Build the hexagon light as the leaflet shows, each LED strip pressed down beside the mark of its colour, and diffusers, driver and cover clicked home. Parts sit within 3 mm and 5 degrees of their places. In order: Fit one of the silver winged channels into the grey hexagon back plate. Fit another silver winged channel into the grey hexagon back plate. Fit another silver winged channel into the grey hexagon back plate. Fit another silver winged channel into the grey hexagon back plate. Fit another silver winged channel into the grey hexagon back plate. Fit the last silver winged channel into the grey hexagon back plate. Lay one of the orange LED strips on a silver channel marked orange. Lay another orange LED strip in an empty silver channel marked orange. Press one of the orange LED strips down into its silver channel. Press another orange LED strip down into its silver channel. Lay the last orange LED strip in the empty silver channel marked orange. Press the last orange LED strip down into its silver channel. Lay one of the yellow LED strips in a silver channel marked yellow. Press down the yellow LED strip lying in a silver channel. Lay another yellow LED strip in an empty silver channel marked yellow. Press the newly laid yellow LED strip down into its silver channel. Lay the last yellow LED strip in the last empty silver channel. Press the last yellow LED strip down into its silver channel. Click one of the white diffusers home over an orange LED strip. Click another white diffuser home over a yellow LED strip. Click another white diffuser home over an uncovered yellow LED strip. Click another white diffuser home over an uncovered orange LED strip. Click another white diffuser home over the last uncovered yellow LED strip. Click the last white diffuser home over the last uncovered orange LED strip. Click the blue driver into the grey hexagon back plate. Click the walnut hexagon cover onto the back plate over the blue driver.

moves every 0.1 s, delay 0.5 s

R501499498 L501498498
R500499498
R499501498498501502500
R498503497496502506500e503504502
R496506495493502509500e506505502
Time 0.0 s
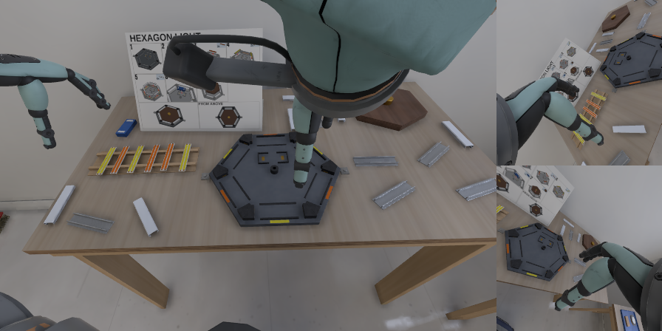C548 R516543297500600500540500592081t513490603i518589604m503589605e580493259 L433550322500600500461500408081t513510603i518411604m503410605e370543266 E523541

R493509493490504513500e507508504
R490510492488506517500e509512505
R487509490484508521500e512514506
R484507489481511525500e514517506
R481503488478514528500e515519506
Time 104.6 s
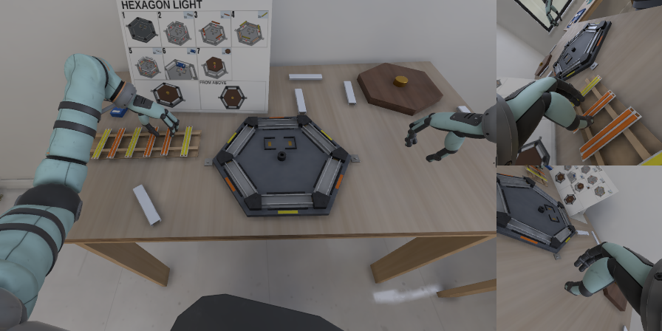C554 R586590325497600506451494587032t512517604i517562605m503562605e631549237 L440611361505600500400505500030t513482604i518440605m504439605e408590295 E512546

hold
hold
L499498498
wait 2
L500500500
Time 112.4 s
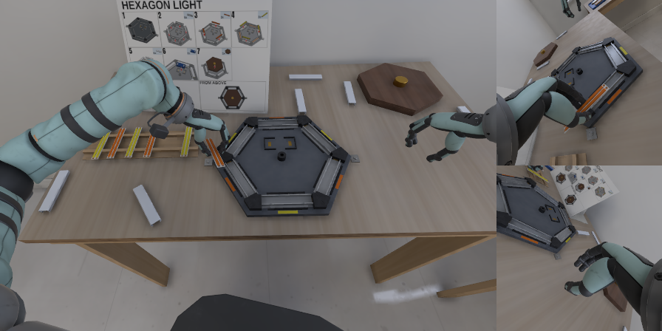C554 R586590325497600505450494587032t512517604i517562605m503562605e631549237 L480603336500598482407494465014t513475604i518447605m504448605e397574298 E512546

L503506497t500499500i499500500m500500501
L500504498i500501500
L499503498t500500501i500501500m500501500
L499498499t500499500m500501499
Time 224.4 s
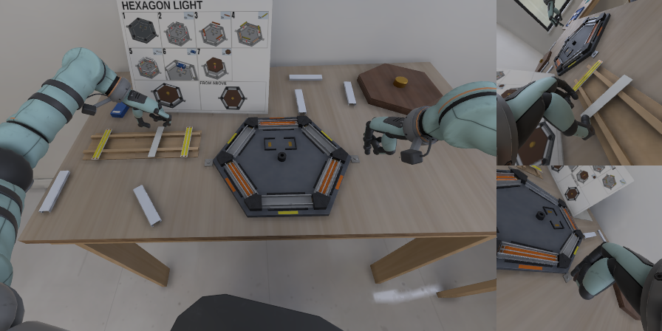C554 R565599332500600500462500592000t518537567i515540604m505537562e623557255 L434613369505600500400505503023t513485591i514436591m505463562e398570301 E512546

L500498499
hold
hold
hold
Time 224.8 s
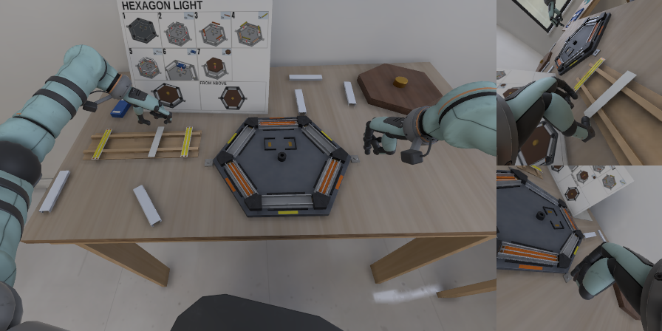C554 R565599332500600500462500592000t518537567i515540604m505537562e624557255 L434613371505600500400505504025t513487591i513435591m505463562e401569303 E512546

Lt500501503i499497505
Lt501507510i499490511
Lt502515513i499482512
Lt500521509i501481507
Lt500516503
Lt499509500
Lt499503499
hold
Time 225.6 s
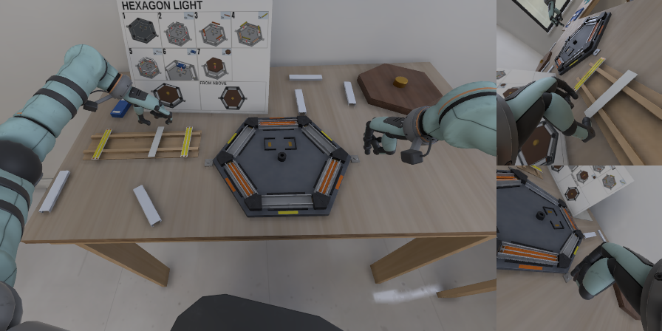C554 R565599332500600500462500592000t518537567i515540604m505537562e624557255 L434613372505600500400505504030t513489595i512430597m505463562e401569303 E512546

Lt500497501i500502501
L500499499t500491501i500508501
L500500499t500487501i500511501
L500500499500499499500t500488500i500512500
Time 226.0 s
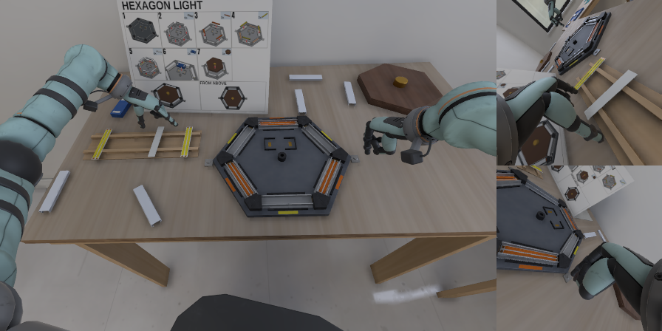C554 R565599332500600500462500592000t518537567i515540604m505537562e624557255 L434613372505600500400505504059t514509604i513411604m505463562e401569303 E512546

L500501499t500490500
L499502499t500488500i500508499
L499502499t500487500i500511500
L500503499t500489500i500513500
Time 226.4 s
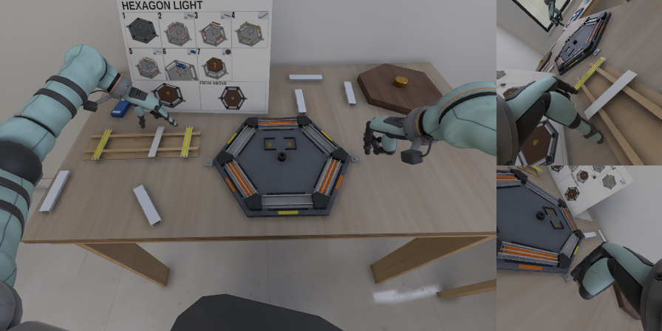C554 R565599332500600500462500592000t518537567i515540604m505537562e624557255 L434613372505600500400505504055t513507604i513414605m505463562e401569303 E512546

L501503499t500502500i500503500
L501502499t500498500i500503500m500500499
Lt499500500i500502500m500500501
L500500499t500496500i500505500
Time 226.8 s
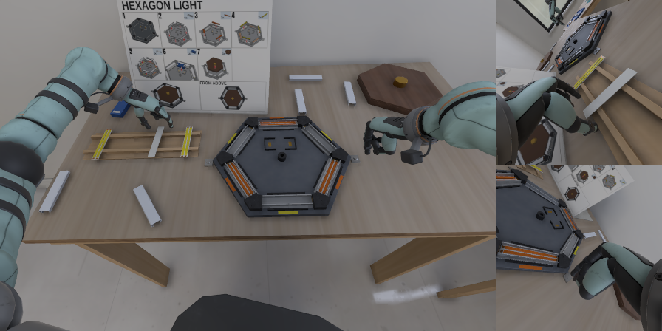C554 R565599332500600500462500592000t518537567i515540604m505537562e624557255 L433614372506600500400506503035t513492605i513427605m505463562e401570303 E512546

Lt500495500m500500501
Lt500495499i500503499m500500499
L501498498t500498500i500501500m500500499
Lt500497499i500502500
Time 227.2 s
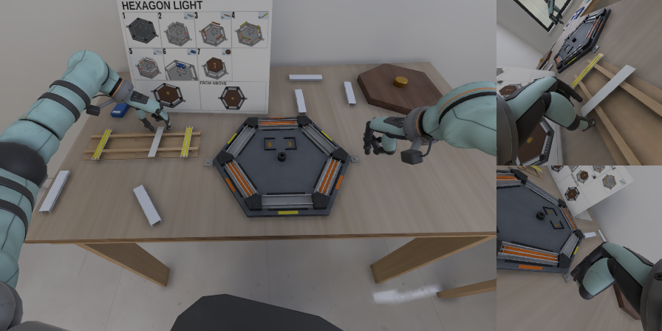C554 R565599332500600500462500592000t518537567i515540604m505537562e624557255 L433616372506600500400506503024t513486605i513436605m505463562e402571303 E512546

Lt500497499i500503500m500500498
Lt500497500m500500501
Lt500497500i500503500
Li500503501
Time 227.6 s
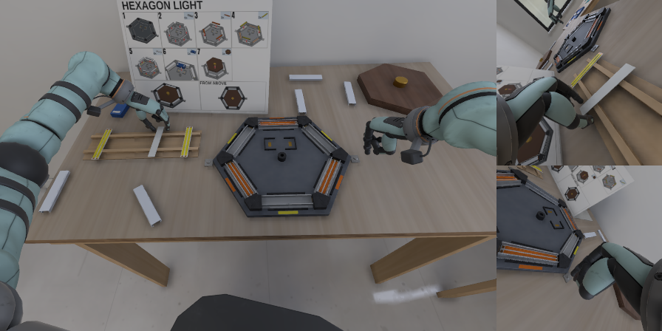C554 R565599332500600500462500592000t518537567i515540604m505537562e624557255 L433617372506600500400506503016t513481605i513441605m505463563e402571303 E512546

Lt500497500i500503500
Lt500497500i500504500
Li500506500
Lt500499499i500503499m500500499
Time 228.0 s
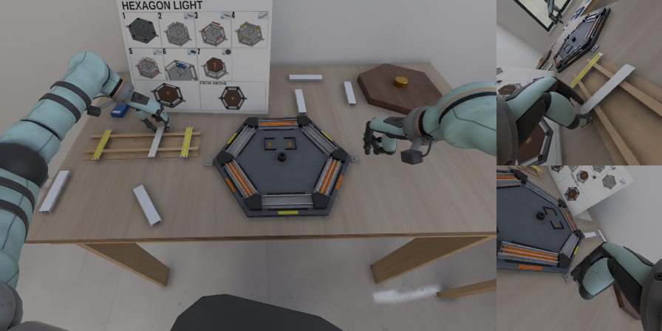C554 R565599332500600500462500592000t518537567i515540604m505537562e624557255 L434617372506600500400506503012t513478604i513444605m506463561e402571303 E512546

Lm500500498
Li500501499
Lt500497500m500500498
Lm500500498
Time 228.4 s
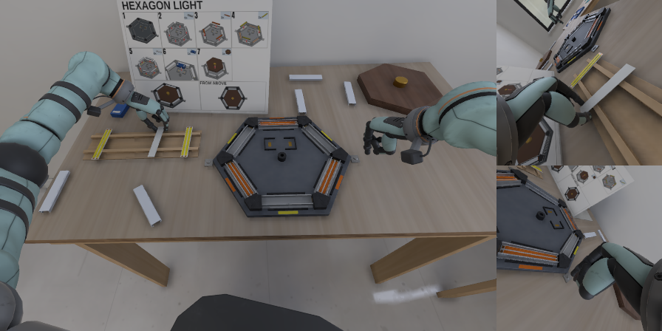C554 R565599332500600500462500592000t518537567i515540604m505537562e624557255 L434617372506600500400506503008t513475604i513446605m506463563e402571303 E512546

hold
hold
L500497499i501503499
L500495498
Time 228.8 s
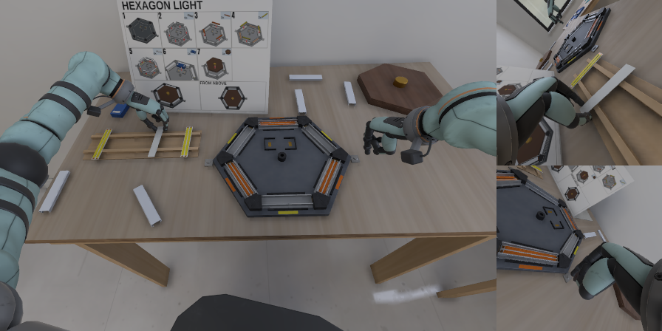C554 R565599332500600500462500592000t518537567i515540604m505537562e624557255 L434617372506600500400506503008t513476604i513448605m506463561e402571303 E512546

L500492497
L500489497
L501487498
L501485498
L500484498
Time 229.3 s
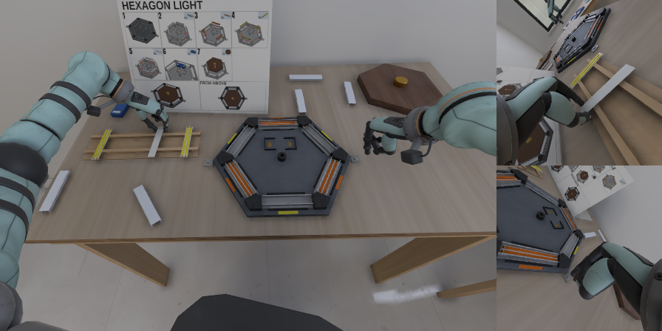C554 R565599332500600500462500592000t518537567i515540604m505537562e624557255 L433617372506600500400506503008t513475604i513447605m506463559e402571303 E512546

L500483498
L501482497
L501483497
L500483498
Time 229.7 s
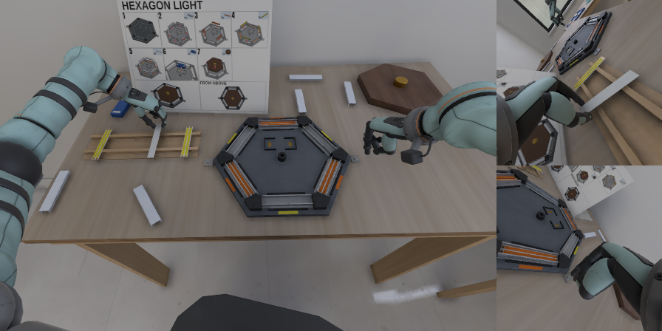C554 R565599332500600500462500592000t518537567i515540604m505537562e624557255 L434613372506600500400506503008t513476604i514448605m506463559e401570303 E512546

L500483498
L500484499
L500502499t499496500i499501501m500500503
hold
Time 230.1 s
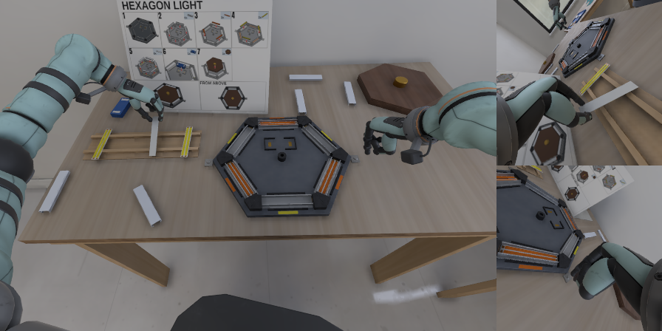C554 R565599332500600500462500592000t518537567i515540604m505537562e624557255 L434606371506600500400506503008t513476604i514448605m506463559e399567302 E512546

Li500502501
Lt500496500i500505500
Li500505500
Lt500496500i501506499
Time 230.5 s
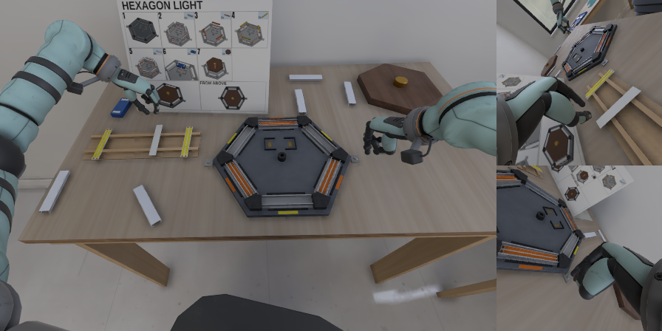C554 R565599332500600500462500592000t518537567i515540604m505537562e624557255 L434599371506600500400506503004t513474604i514450604m506463559e398564303 E512546

hold
Lt500505502i500493502
Lt499519503i498478503
Lt501531502i499467501
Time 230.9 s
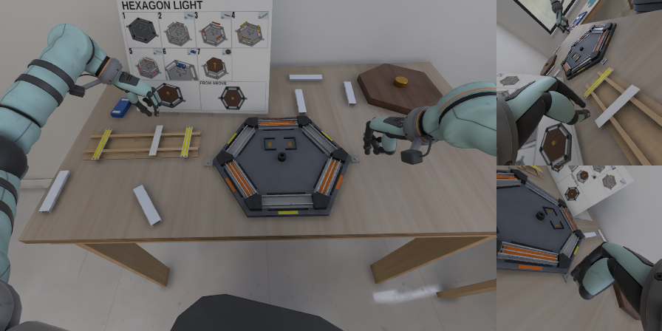C554 R565599332500600500462500592000t518537567i515540604m505537562e624557255 L434602371506600500400506503000t512470604i513452606m506463562e398565302 E512546

Lt501533499i500468498
Lt501527496
Lt500517496i500484496
hold
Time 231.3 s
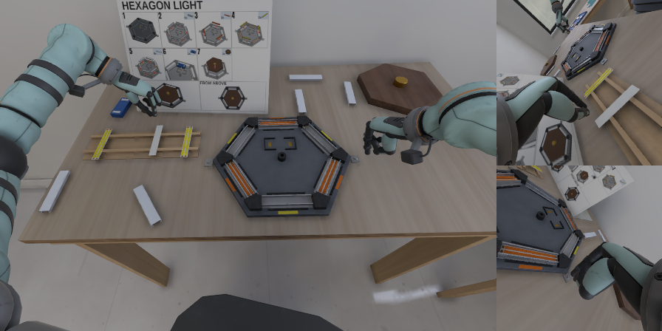C554 R565599332500600500462500592000t518537567i515540604m505537562e624557255 L433602371506600500400506503000t512468605i514455606m506463562e398565302 E512546

hold
hold
hold
hold
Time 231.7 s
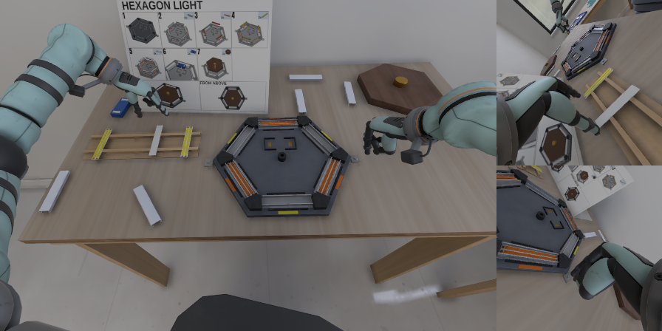C554 R565599332500600500462500592000t518537567i515540604m505537562e624557255 L433602371506600500400506503047t513502606i513420606m506463562e398565302 E512546

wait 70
L501499497t500498501i500499500
L500500496t500493502i500503501
L499502494500499501500
L499505491t500494501m500500499
L498507489500499501500t500498500i500503500m499500500
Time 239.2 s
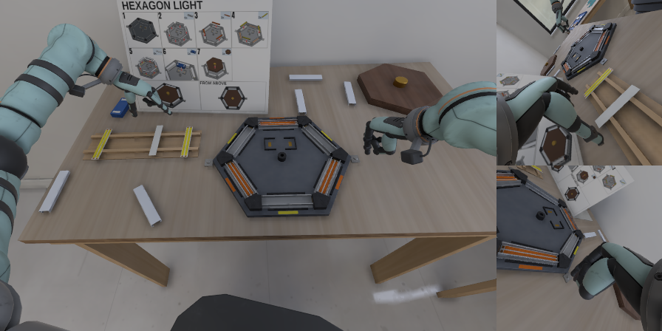C554 R565599332500600500462500592000t518537567i515540604m505537562e624557255 L433602371506600500400506503060t513511603i513413604m506463562e398565302 E512546

L498508487500498502500t500496497i500508495
L498509487500498502500t500492493i500511490m500500501
L498511488500498501500t500493492i500511486
L498511489499499501500t501495495i500509490
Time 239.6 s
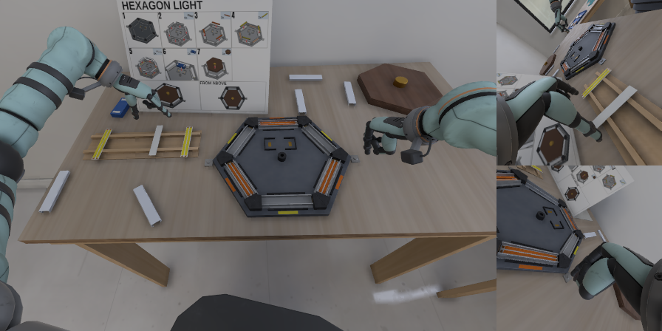C554 R565599332500600500462500592000t518537567i515540604m505537562e623557255 L433603369505600500400505502053t513505605i513415605m506463562e397565301 E512546

L499511491499499501500t496502492i501510495
L501510494i500503499
L501508496t498501488i500505500
L500505498t499494492i500503500
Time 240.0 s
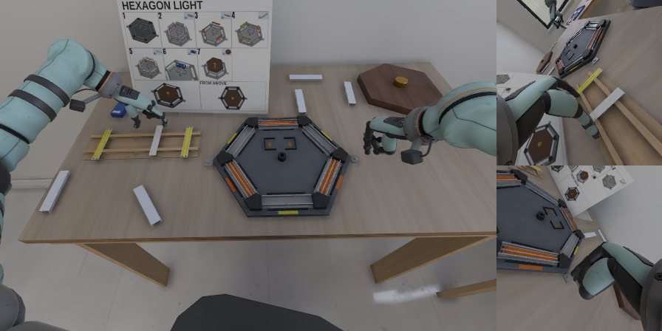C554 R565599332500600500462500592000t518537567i515540604m505537562e624557255 L432608364502600501400502499040t514498602i513427599m505463562e392568297 E512546

L500503498t500490495
L500502498t500495499
L500501499t500501500i500503499m500500498
L500500499t501497499i500501500m500500499
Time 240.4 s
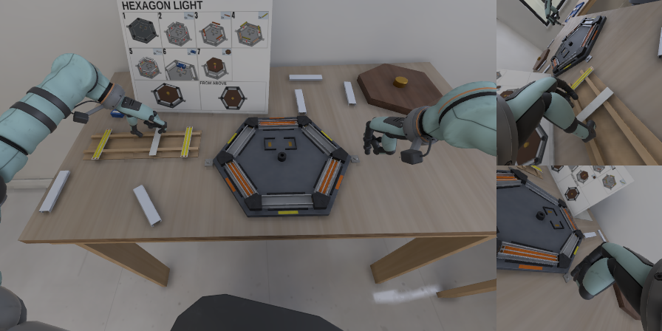C554 R565599332500600500462500592000t518537567i515540604m505537562e624557255 L432613361501600500400501498031t513493597i513436592m505463563e390570293 E512546

L501500498m499500500
Li500499500m500500501
Lt500500499i500501499m500501500
L500498499t500499500i500499500m500500501
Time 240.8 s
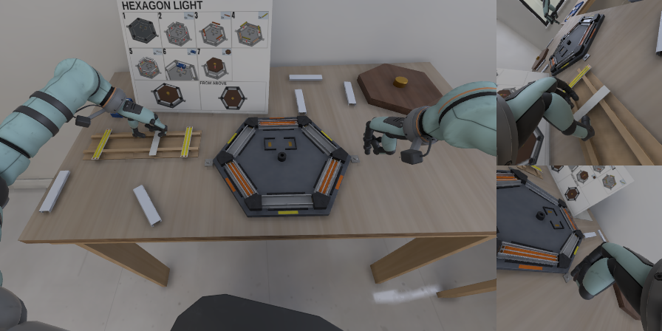C554 R565599332500600500462500592000t518537567i515540604m505537562e624557255 L432615361501600500400501498022t513486592i514439592m505463563e390572293 E512546

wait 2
L500500498501500501500
L500503498
L499504499
L499504499
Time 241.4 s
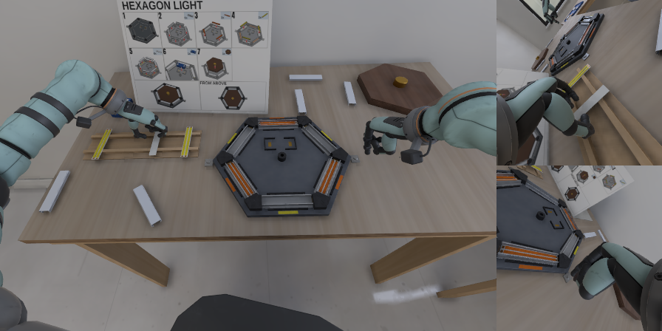C554 R565599332500600500462500592000t518537567i515540604m505537562e624557255 L432616361501600500400501498019t514483590i514440591m505464562e391572293 E512546

L500504499
L500503499
L500503499
L501503499
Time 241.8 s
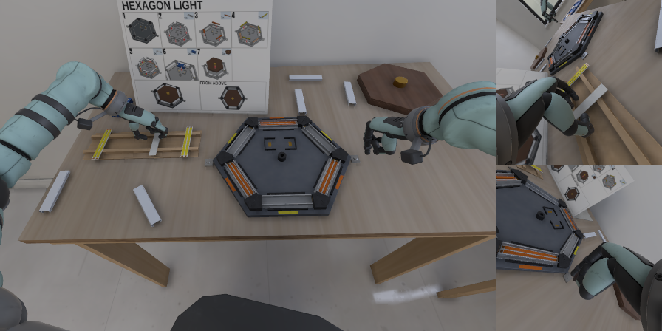C554 R565599332500600500462500592000t518537567i515540604m505537562e624557255 L431617361500600500400500498018t514482590i514439592m505463563e390572292 E512546

L501502499
L500501499
L500500499
hold
